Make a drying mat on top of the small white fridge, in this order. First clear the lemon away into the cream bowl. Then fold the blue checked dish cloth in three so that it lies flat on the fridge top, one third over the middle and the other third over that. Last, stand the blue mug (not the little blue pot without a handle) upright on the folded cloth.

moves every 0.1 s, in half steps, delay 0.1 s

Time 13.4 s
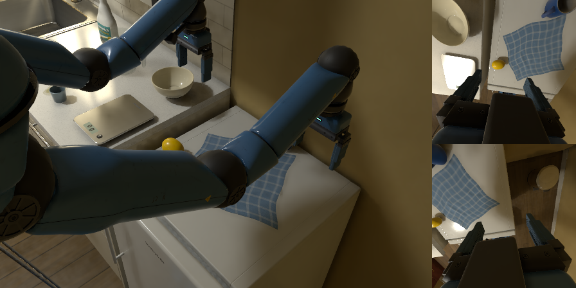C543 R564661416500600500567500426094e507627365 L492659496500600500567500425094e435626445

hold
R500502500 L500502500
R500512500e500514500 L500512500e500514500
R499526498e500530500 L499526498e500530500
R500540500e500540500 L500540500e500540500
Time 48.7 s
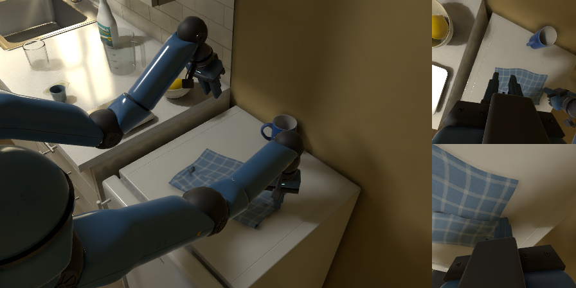C543 R554727433500600500599500486000e502657374 L506673491523594524581495442024e439663438

R523424522503510497500
R511410530507518496500
R504402536509524495500
R501400536509528495500
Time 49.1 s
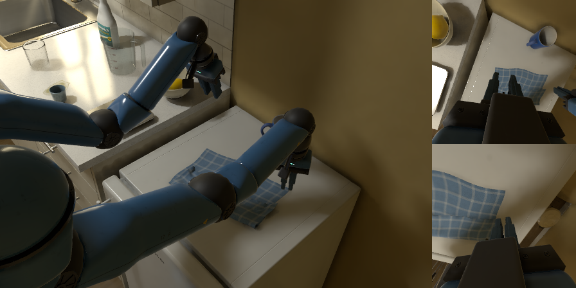C543 R558708440503600504596498473023e504651376 L506673491523594524581495442024e439663438

R502398537509528495500
R502398537510528497500
R501400536510528497500
R499406534509526498500
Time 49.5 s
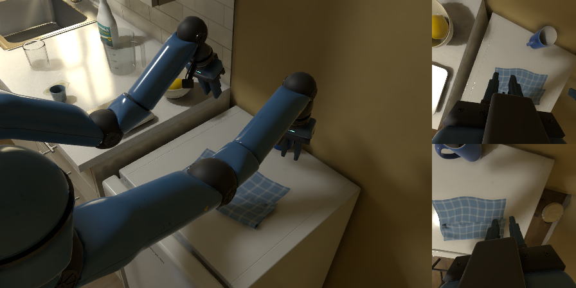C543 R558686448508599511588498453024e505644380 L506673491523594524581495442024e439663438

R500424528507520499500
R500446518507514499500
R499474508
hold
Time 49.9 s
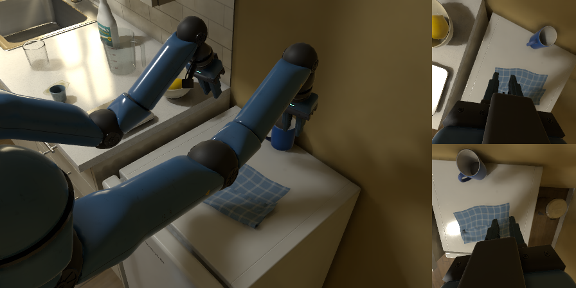C543 R558674452510598514582500443024e505637383 L506673491523594524581495442024e439663438

R500500500500500500500
hold
hold
R500504500e500506500 L499506498e500506500
R500516500e500516500 L500516500e500518500
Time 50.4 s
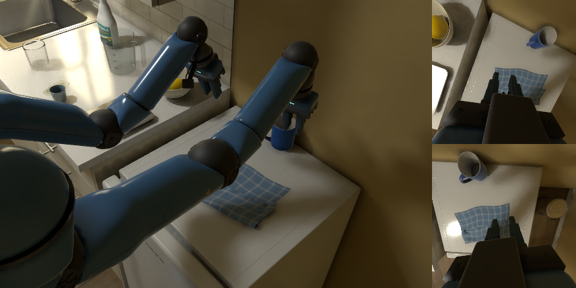C543 R558674452510598514582500443024e505637383 L506674491523594524581495442024e439664438

R502528499e500528500 L500528500e500528500
R502538499e500538500 L500536500e500538500
R500546500e500544500 L500546500e499544498
R500552500e499546498 L500552500e496548498
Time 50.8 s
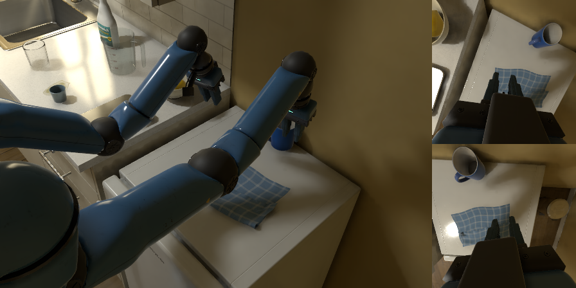C543 R559683452510599514582500443024e505645383 L506682491523594524581495442024e439672438

R500548500e499544498 L500548500e496546498
R499542498e500544500 L499542498e499542498
R499534498e500540500 L499536498e500540500
R500536500e500540500 L499536498e500540500
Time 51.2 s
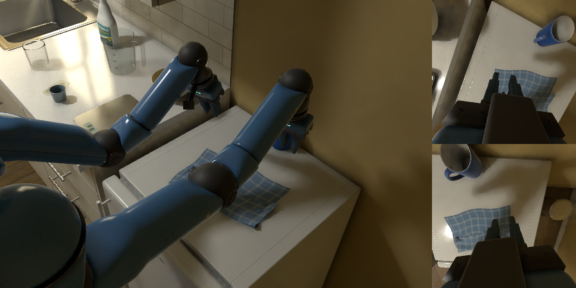C543 R559693452510599514582500443024e505655383 L506692491523594524581495442024e438681437

R500540500e500540500 L500538500e500540500
R500542500e500540500 L500542500e500540500
R500536500e500538500 L500538500e500540500
R500538500e500540500 L500540500e500542500
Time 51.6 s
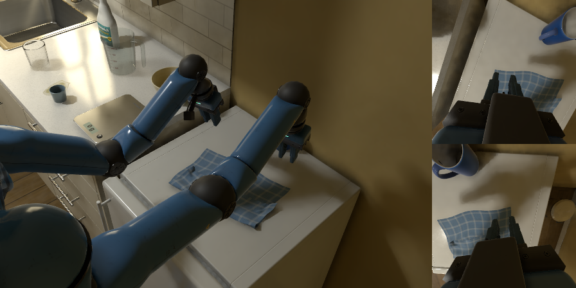C543 R559702452510599514582500443024e505664383 L506701491523594524581495442024e438690437

R499540498e500542500 L500538500e500542500
R499540498e500542500 L499540498e500542500
R500538500e500540500 L499538498e500540500
R500538500e500540500 L500540500e500540500
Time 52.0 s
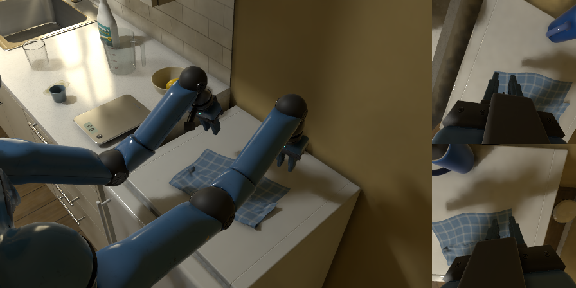C543 R559711452510598514582500443024e505673383 L506710490523594524581495442024e438700437

R498540501e500540500 L500540500e500540500
R500536500e500538500 L500534500e501538502
R499526498e501534502 L500524500e503534503
R499512498e501520502 L500514500e503520503
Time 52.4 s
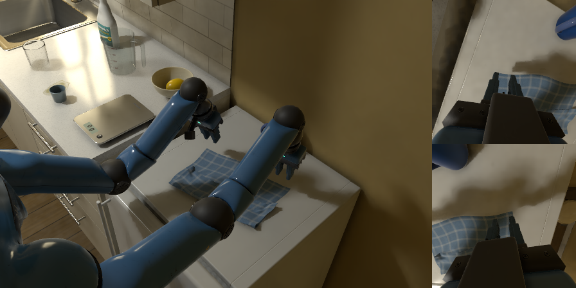C543 R559719452510598514582500443024e505681383 L506718491523594524581495442024e439708438

L499504498
hold
hold
hold
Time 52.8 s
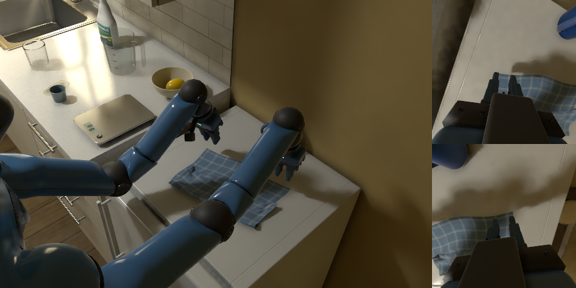C543 R558719452510598514582500443024e505682383 L506718490523594524581495442024e439709438

hold
R501516502 L500516500495498504500
R503532503 L501532502492498509500
R503540503 L501540502490498513500
R504540505 L503542500490498513500
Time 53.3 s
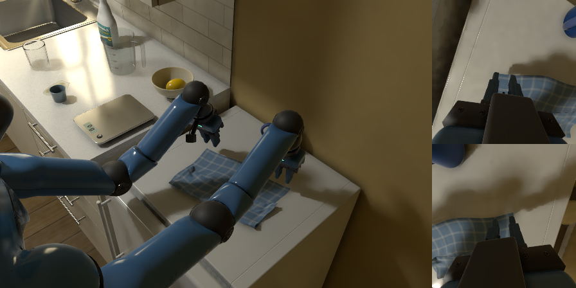C543 R559723453510599514582500443024e505683383 L506723491518596521582497443024e440707438

R504538505 L503538500490498510500
R503530503 L502530499492498509500
R500516500500498500500 L500516500
R500504500 L500504500498500501500
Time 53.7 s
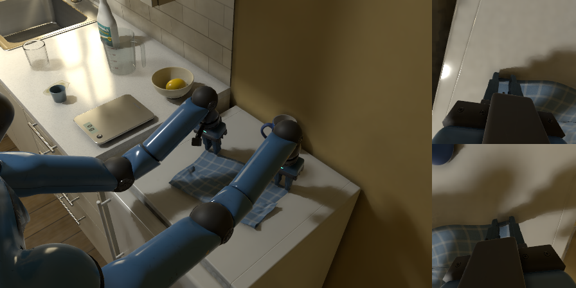C543 R560731454510599514583500444024e505684383 L507731491510598514583500444024e441705439

hold
R500502500
L500502500
R500504500 L499504498
L500508500
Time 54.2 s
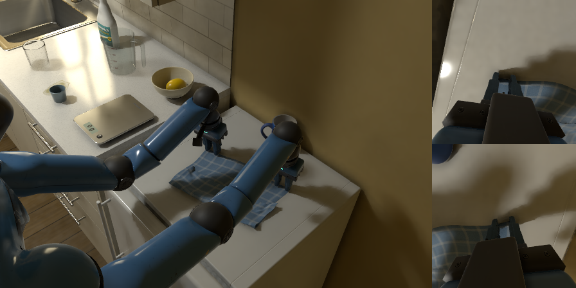C543 R559731454510599514583500444024e505683383 L506731491510598514583499444024e441705439

R500506500 L500510500
R500508500500500500490 L500510500500500500490
R497508503500500500490 L502510499500500500490
R495508504500500500490 L505510496498500501490
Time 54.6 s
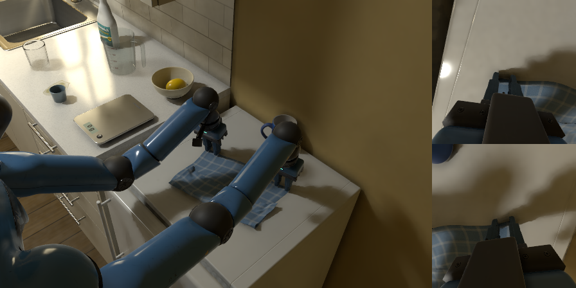C543 R559731454510598514583500444023e505684383 L506731491510598515583500444024e441705439

R494508505498500501492 L507510496
R494510505498500501493 L509510495500500500491
R495510504 L509510495500500500493
R495510504500500500495 L507510496500500500495
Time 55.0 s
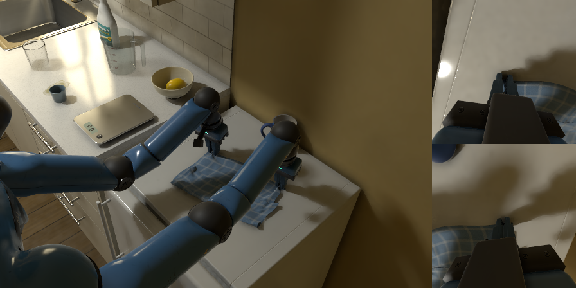C543 R558731454510598514583500444005e504684383 L508731490510598514583500444006e442704439

hold
L503510500
R500510503
hold
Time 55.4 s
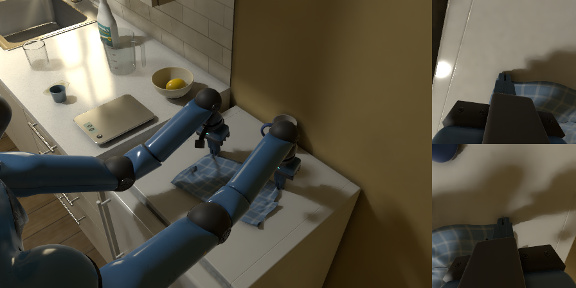C543 R557731455510598514583500444002e504684383 L508731489510598515583500444002e442704439

hold
R495494494502494499500 L498494494506506492500
R490478488502488496500 L494478487513512484500
R488468482502486493500 L489468480516516482500
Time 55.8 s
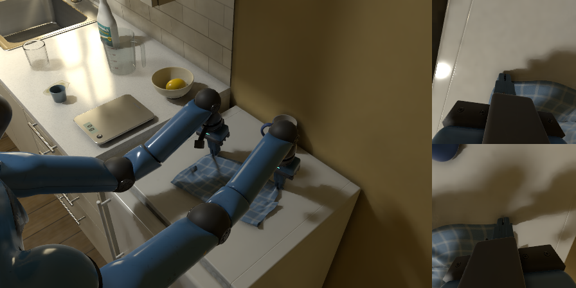C543 R557730454510598515585500447002e503689382 L508730488515597517581498442002e440709436

R485464479504484492500 L484464477517518483500
R481468474505480491500 L480466472519520485500
R480472472504476489500 L480470470518524488500
R480476470504472486500 L479476468518526490500
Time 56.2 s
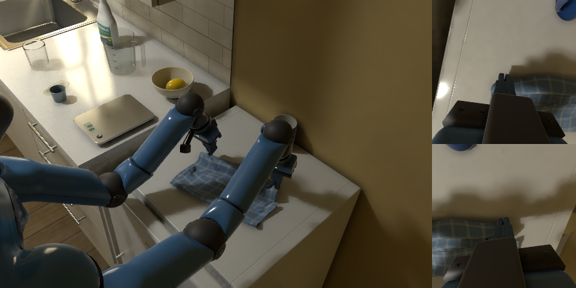C543 R553723449514597521591495458002e500699378 L505722483530591527571497430002e434718431

R479478468503470485500 L477480465518528493500
R477484465505470483500 L477484462517530496500
R475488466505470483500 L477490462517530499500
R477496465503470482500 L475496463517528502500
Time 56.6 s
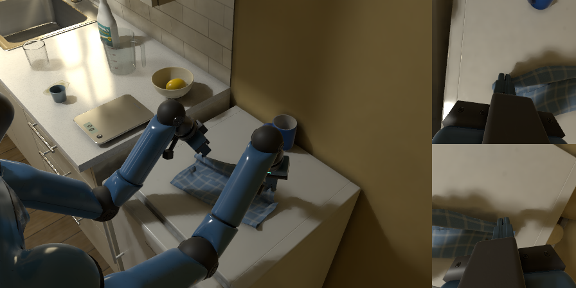C543 R548719442520594528597485479002e495710372 L500718475542586531554504416002e427725426

R478500467502470480500 L477500465515528503500
R478504467502470480500 L477504465514528504500
R478506467501470479500 L477508465515528506500
R479508468501472479500 L478508467518528506500
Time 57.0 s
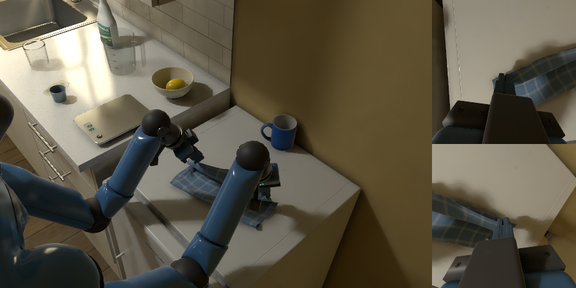C543 R542719435526590536596472501002e490720365 L495718467547583531535515408003e422731420

R480508470501472479500 L478510467517526505500
R482514471501474479500 L479516468515524506500
R482520471501476479500 L480520470515524506500
R483524473501476479500 L480524472517522505500
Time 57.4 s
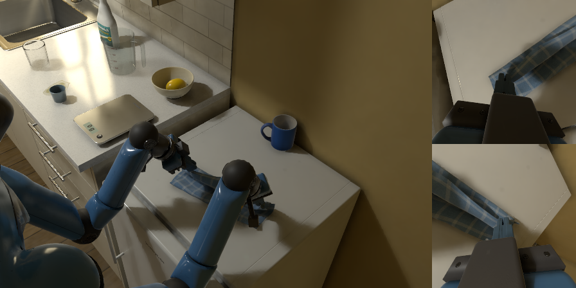C543 R537722429532585543588457520002e483728357 L490721459551580532515528405002e415736415

R485524476500480482500 L483524476515520503500
R491514486500488490500 L490516485510512502500
R496504495
hold
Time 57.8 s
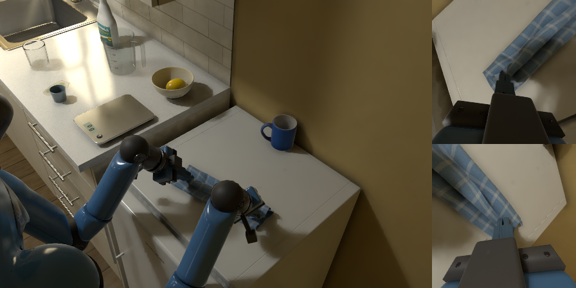C543 R535725425535581547580448530002e479733351 L487725455553578533504537407000e409739411

L500500500
hold
hold
L502482499499496498518
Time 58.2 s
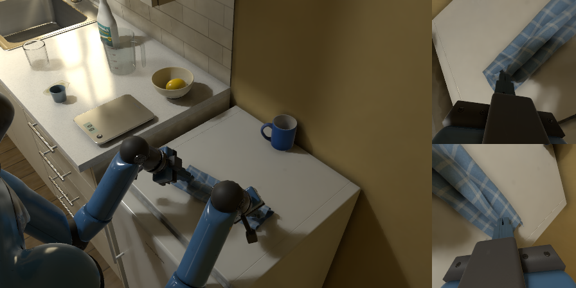C543 R535725425535581546580448530002e479733351 L487725455553578533504537407000e409739411

L506468501496492498533
L510476500493484498500
L513492497491476495540
L515500496489472493540
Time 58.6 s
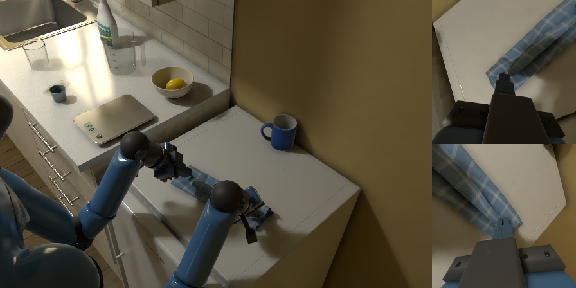C543 R535725425535581546580448530002e479733351 L489721455551579535513533407006e414737412

L516500497489470493540
L516500497491470492535
L516500497491470492535
L516500497491470492500
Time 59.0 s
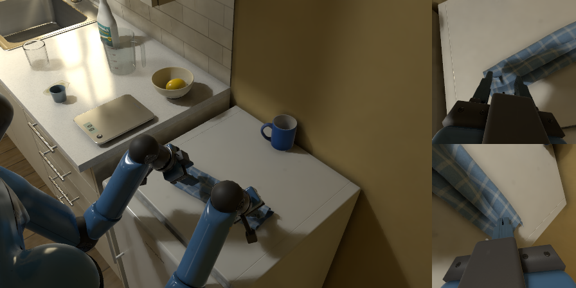C543 R535725425535581546580448530002e479733351 L492721454547579540536524410063e418735411

L516500497491470492521
L516500497492470491500
L515500496492472491503
L515500496491472489500
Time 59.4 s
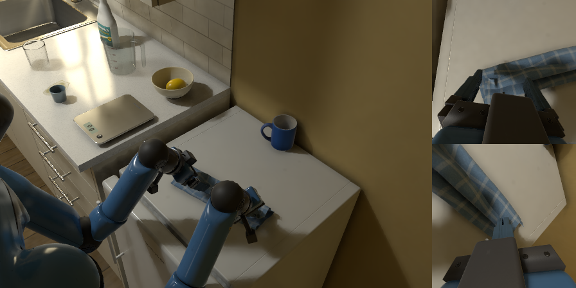C543 R535725425535581546580448530002e479733351 L496721454542579545557515419094e421734409

L516500497491470489500
L516498497494470489500
L514502499494472489500
L513510497495478491500
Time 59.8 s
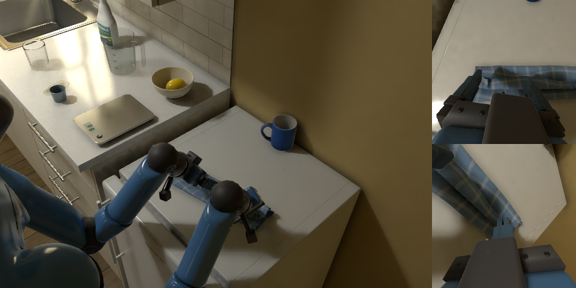C543 R535725425535581546580448530002e479733351 L499721453538578550575505434094e424732408

L510518500496482493500
L507524502
L504524502499498498500
R497498497499498498500 L499518498
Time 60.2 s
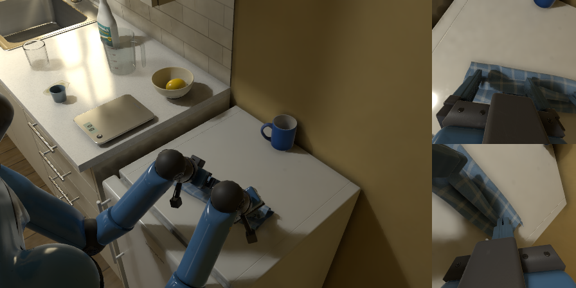C543 R535725425535581547580448530002e479733351 L501725453536578552582500443094e423733407

R496498493497494497500 L494510492500500500500
R494498489496492495500 L490502485
R491498489496490495500 L486498480
R490498488495490494500 L484498477
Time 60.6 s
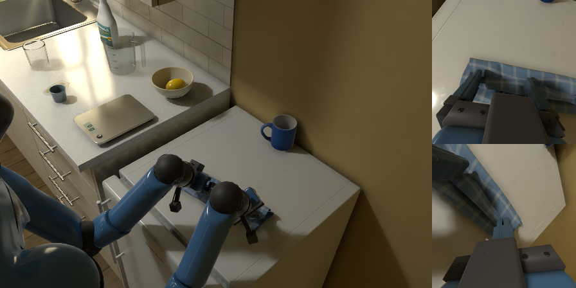C543 R534725423535581546577447534002e479733350 L500727451536578552582500443094e421735405

R490498488495490494500 L481498474
R490500488496490493500 L481496474
R490500488496490493500 L481494474
R491500489496490495500 L481492474
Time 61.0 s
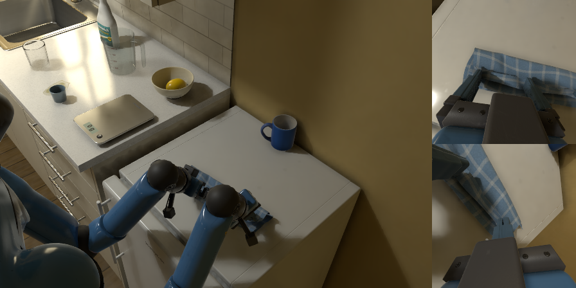C543 R532725420536581547572444542002e477735348 L496727446536578552582500443094e418736403

R494500489496492495500 L483488473
L483482476500500497500
L485476479502500493500
L490484488
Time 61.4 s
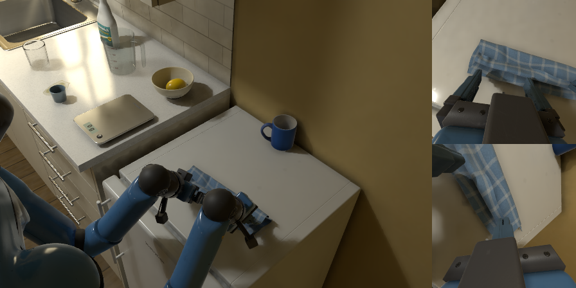C543 R531725419536581547568443546002e476735347 L492723440538577552582499442094e416737401

L496494495
hold
hold
R499498498501488507500
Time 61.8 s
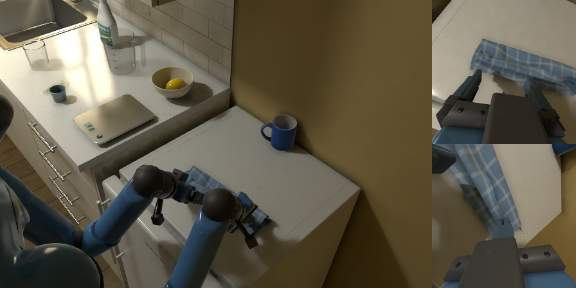C543 R531725419536581547568444546002e477735348 L491722439538576552582498443094e417737400

R495496497503478513500
R496496495504474515500
R496496495506472513500
R495496494506472511500
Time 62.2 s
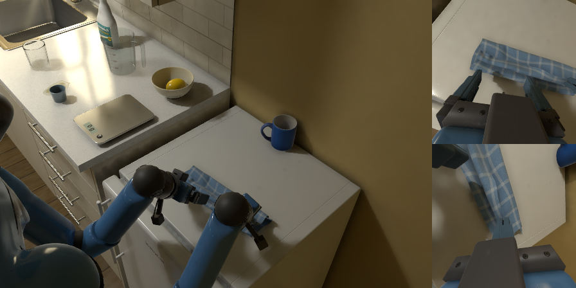C543 R530724418518582554564449557002e482734346 L491722439538576552582498443094e417737400

R495496494506470508500
R495496494507468505500
R495498494507468502500
R494498492506470498500
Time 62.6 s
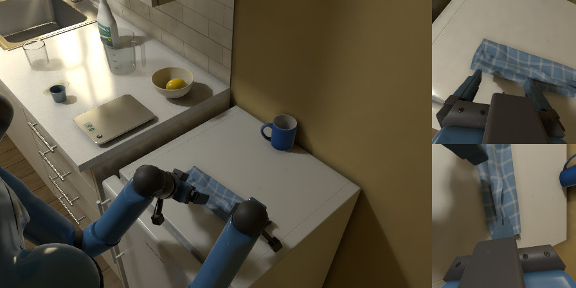C543 R529724417501580560551448568002e485733344 L491722439538576552582498443094e417737400

R495498491506468495500
R495500491508468494500
R494500492509468492500
R492502491510468490500
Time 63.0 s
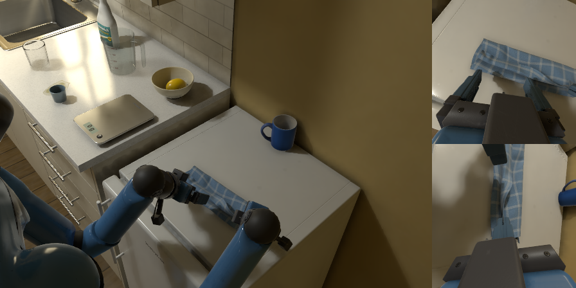C543 R527724415490576564531441575002e487734342 L491722439538576552582498443094e417737400

R494502489508470488500
R495502491507472486500
R494502492507476486500
R496500495505486491500
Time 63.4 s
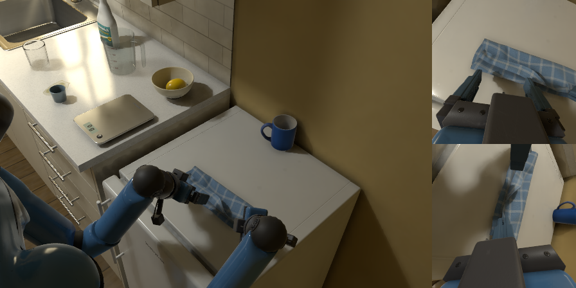C543 R526724413483574566509435575002e487734340 L491722439538576552582498443094e417737400

hold
R500500500500498500500
R500500500
hold
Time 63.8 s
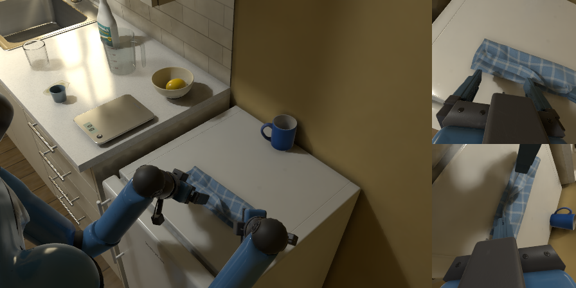C543 R526724413482573566506434575002e487734340 L491722439538576552582498443094e417737400

L500498500502502499460
L500492500501502492460
L503484497499502486460
L509476495492502481500
